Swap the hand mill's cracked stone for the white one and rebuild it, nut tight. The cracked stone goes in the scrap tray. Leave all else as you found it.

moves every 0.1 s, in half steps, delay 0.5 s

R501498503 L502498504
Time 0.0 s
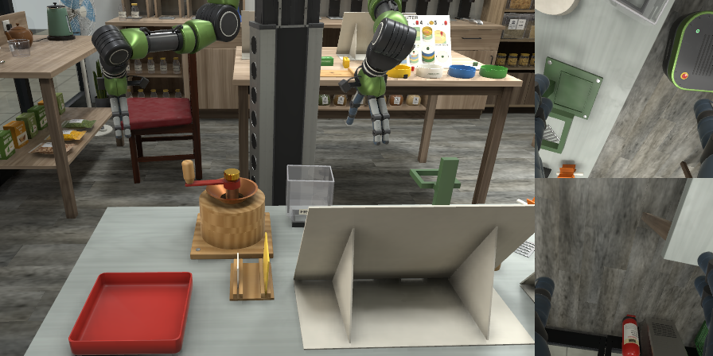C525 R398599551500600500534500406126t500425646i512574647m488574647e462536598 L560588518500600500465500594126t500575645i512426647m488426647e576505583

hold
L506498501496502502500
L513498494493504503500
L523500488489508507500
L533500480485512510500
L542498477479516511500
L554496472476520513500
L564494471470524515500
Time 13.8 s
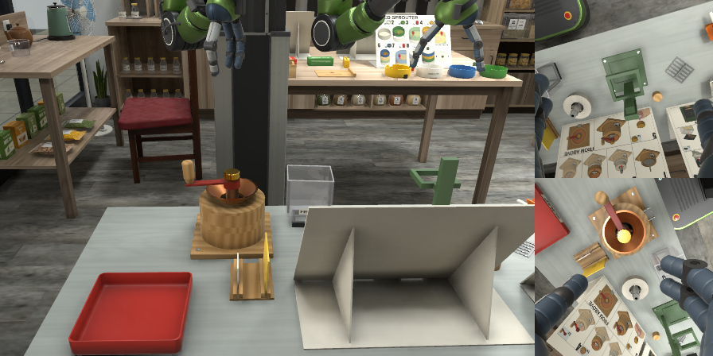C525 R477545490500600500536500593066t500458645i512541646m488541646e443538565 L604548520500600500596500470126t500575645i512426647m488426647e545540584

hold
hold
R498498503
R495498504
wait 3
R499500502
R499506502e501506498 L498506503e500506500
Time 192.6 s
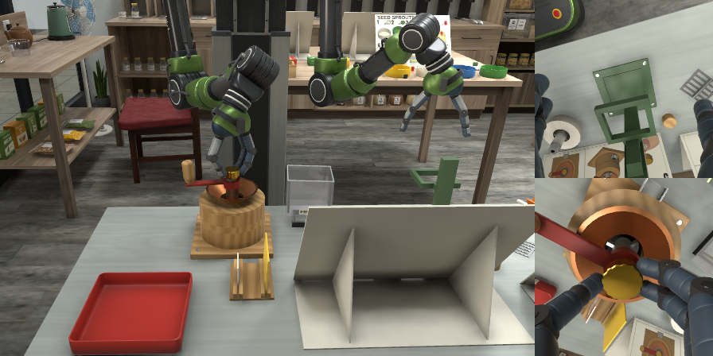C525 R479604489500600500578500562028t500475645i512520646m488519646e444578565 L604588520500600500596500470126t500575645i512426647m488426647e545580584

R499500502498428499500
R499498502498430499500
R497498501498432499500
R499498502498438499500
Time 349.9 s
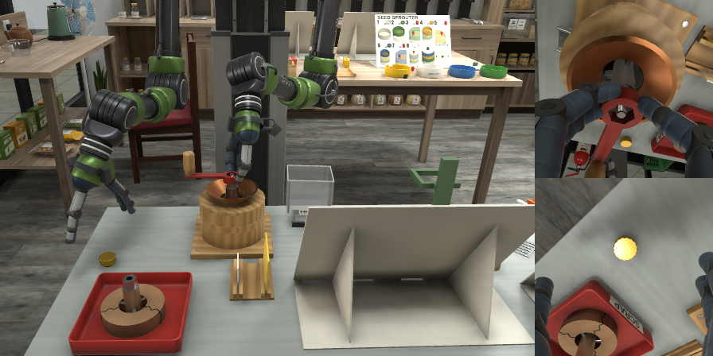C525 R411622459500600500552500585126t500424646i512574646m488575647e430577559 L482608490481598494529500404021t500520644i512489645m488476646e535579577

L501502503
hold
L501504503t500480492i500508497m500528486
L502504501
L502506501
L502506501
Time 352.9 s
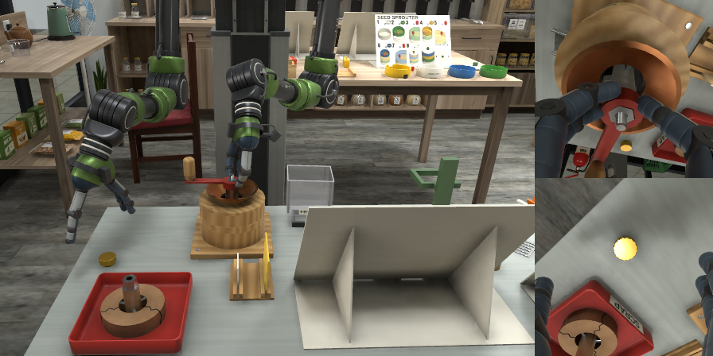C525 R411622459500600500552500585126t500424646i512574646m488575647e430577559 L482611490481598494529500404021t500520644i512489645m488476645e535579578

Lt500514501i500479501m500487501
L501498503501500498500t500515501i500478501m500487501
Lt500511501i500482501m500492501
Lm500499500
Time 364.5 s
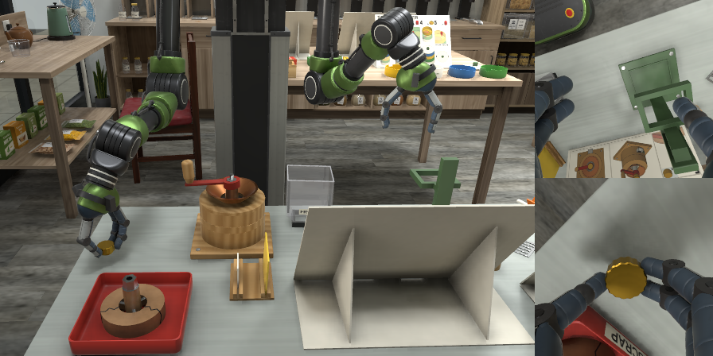C525 R411638459500600500553500585027t500478645i512523647m488521646e430578560 L587586520499600500594501466092t500555646i512446647m488446647e542580589

R502424501
R503410502500496500500
R507404504500496500500
R509402505500494500500
R512404507500494500500
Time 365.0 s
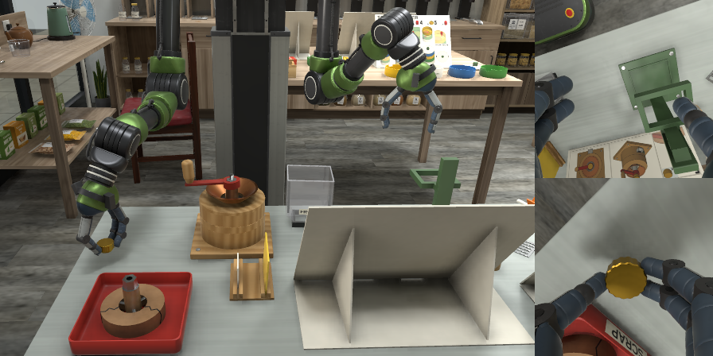C525 R411636459500600500553500585027t500478645i512523647m488521646e430578560 L587586519499600500594501466092t500555646i512446647m488446647e542580589

R523408512500492500500
R535414516502490501500
R549422520502490501500
R558428524500488500500
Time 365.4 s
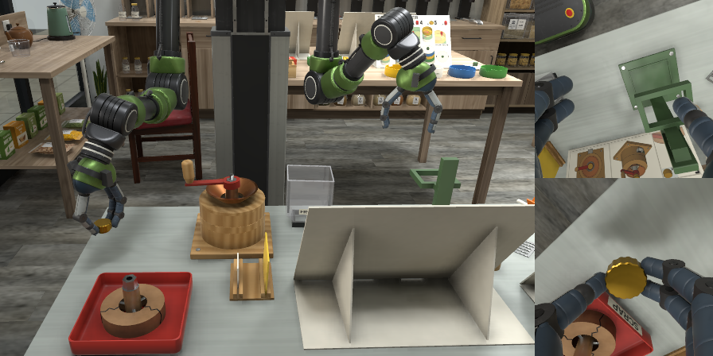C525 R412622459501600500551500586027t500478645i512523647m488521646e430578560 L587586519499600500594501466092t500555646i512446647m488446647e542580589

R568434527501488498500
R573440530501486498500
R577448531501486498500
R581454533500484500500
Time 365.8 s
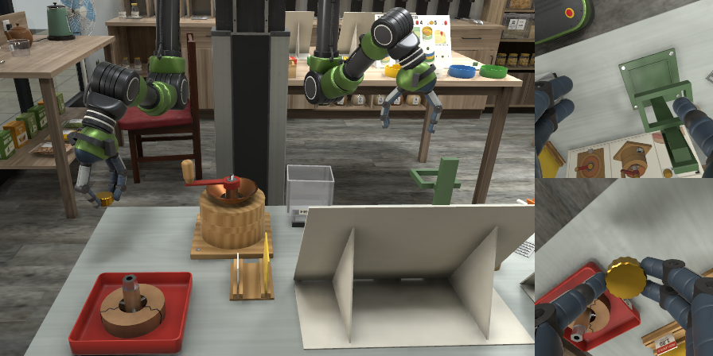C525 R415606461500600500548500588027t500478645i512523647m488521646e430577558 L587586519499600500594501466092t500555646i512446647m488446647e542580589

R582462534500484500500
R584470535500482500500
R585480537501480498500
R587490538501476498500
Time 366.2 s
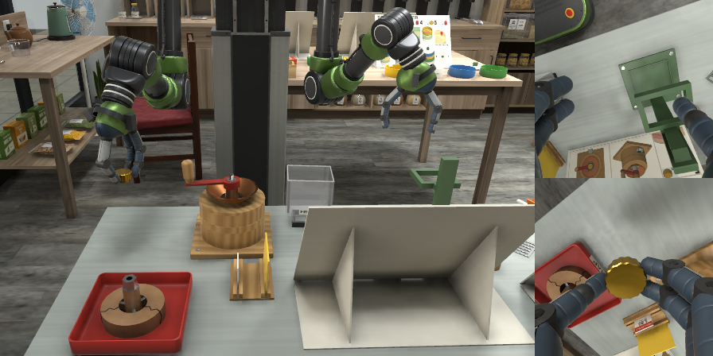C525 R426595465500600500541500591027t500478645i512523647m488521646e432577559 L587586520499600500594501466092t500555646i512446647m488446647e542580589

R587496541501472498500
R583498544500470500500
R584498546500468500500
R583498548501468498500
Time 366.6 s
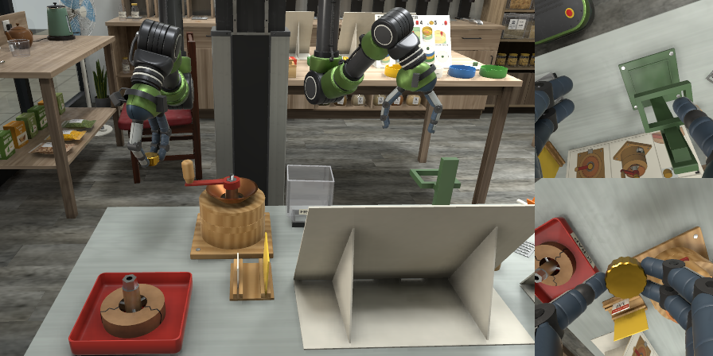C525 R440588470500600500532500595027t500479645i512523647m488521646e435578560 L587586519499600500594501466092t500555646i512446647m488446647e542580589

R584498546501466498500
R583500544501464498500m500489496
R572502539500466500500
R560506532501470498500
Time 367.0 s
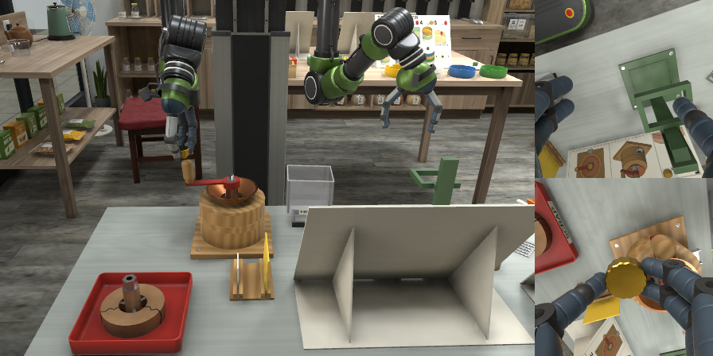C525 R455587476500600500517500598027t500479645i512523647m488521646e437578564 L587586519499600500594501466092t500555646i512446647m488446647e542580589

R544506524501478498500
R529506518501484498500
hold
R506500506
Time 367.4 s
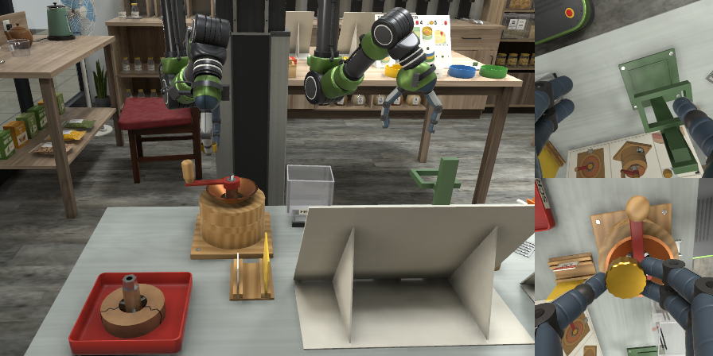C525 R470587484500600500498500600027t500479645i512523647m488521646e439579567 L587586520499600500594501466092t500555646i512446647m488446647e542580589

R501498503498498499500
hold
hold
hold
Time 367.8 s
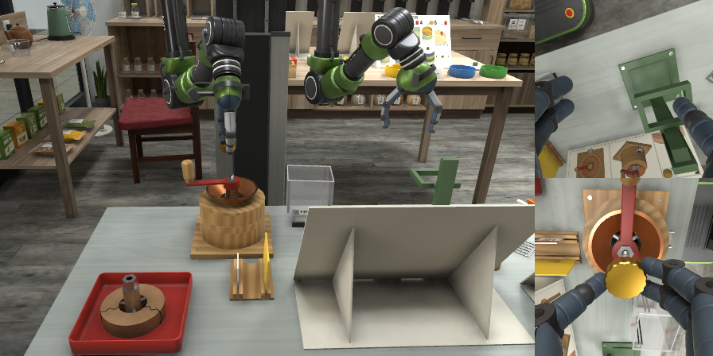C525 R478588488500600500483500599027t500478645i512523647m488521646e439579569 L587586520499600500594501466092t500555646i512446647m488446647e542580589

R499506502
R499516502
R499528502
R499538502
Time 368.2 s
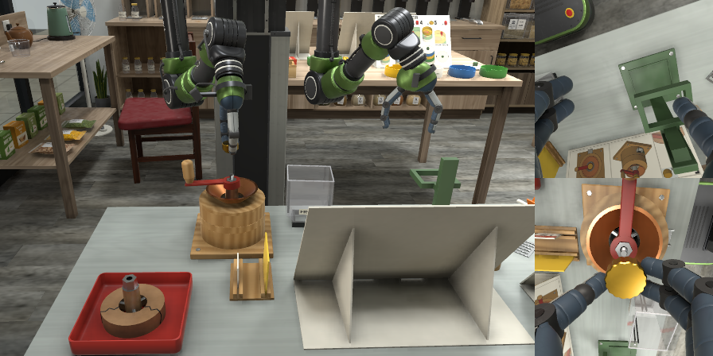C525 R479589489500600500481500598027t500478645i512523647m488521646e439579569 L587586519499600500594501466092t500555646i512446647m488446647e542580589

R499544502
R500546500
R500540500
R500534500
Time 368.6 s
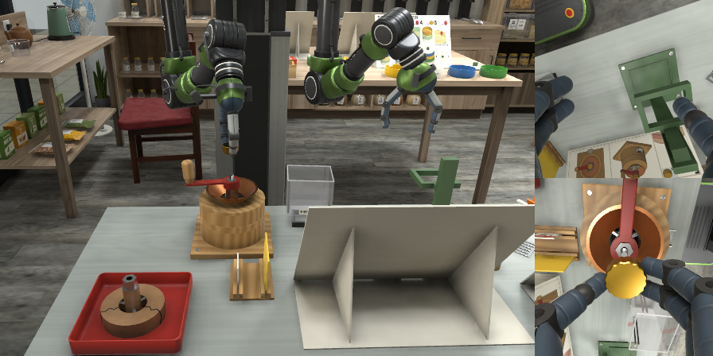C525 R479590489500600500481500598027t500478645i512523647m488521646e439579570 L587586519499600500594501466092t500555646i512446647m488446647e542580589

R499522502
R499516502
hold
hold
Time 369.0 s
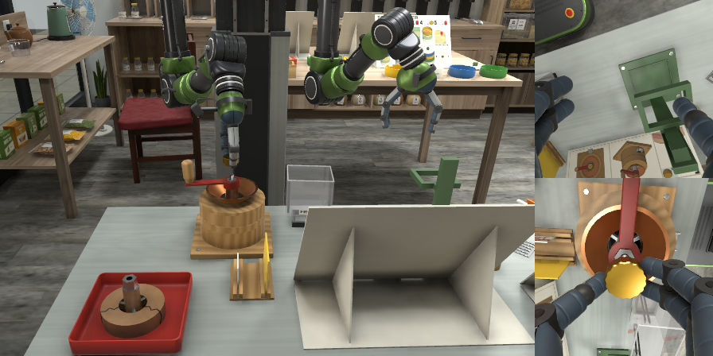C525 R479598489500600500481500598027t500478645i512523647m488521646e437580573 L587586520499600500594501466092t500555646i512446647m488446647e542580589

hold
hold
hold
R501500503
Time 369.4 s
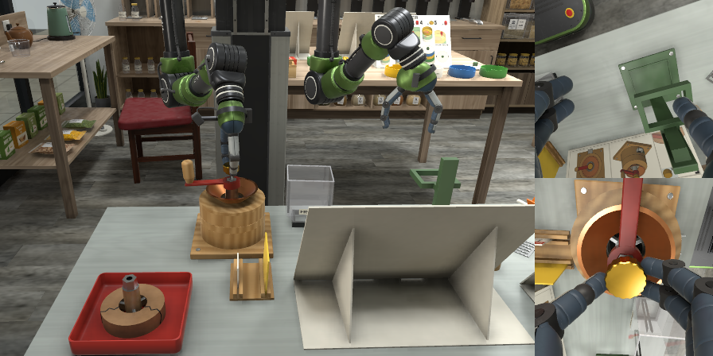C525 R479602488500600500481500598027t500479645i512523647m488521646e436580575 L587586520499600500594501466092t500555646i512446647m488446647e542580589

hold
R500502504
R500502504
R500504504
hold
R499504502
R499504502
R499506502
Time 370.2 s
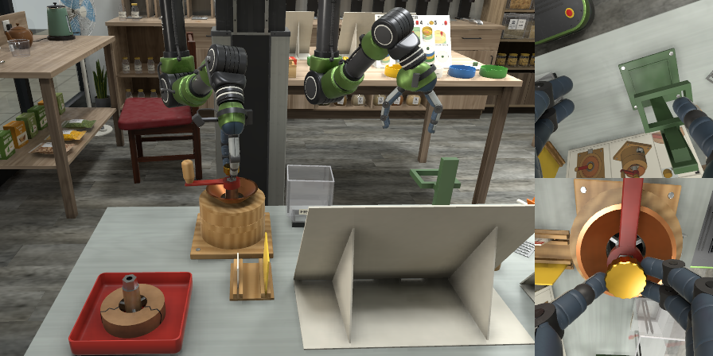C525 R480603489500600500481500598027t500479645i512523647m488521646e436580575 L587586519499600500594501466092t500555646i512446647m488446647e542580589

R499504502
R499504502
R498504503
R499504502
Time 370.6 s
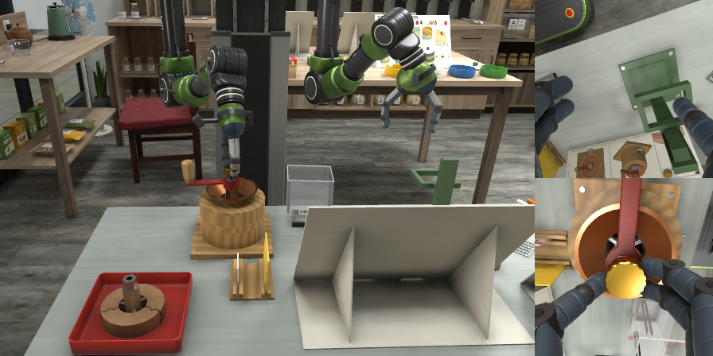C525 R480603489500600500481500598027t500478645i512523647m488521646e435580576 L587586520499600500594501466092t500555646i512446647m488446647e542580589

R499496502
hold
hold
hold
